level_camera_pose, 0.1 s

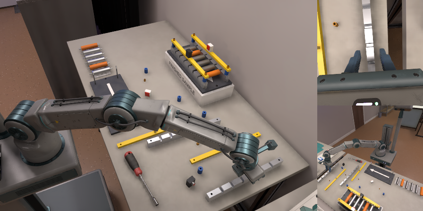R 316 790 437, 33 93 17, 44 0 -90, 42. Base. Camera 843, 0 72 69, 100 -1 0
R579697359533593517544500410042 B500500500

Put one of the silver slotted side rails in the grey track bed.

R579703359
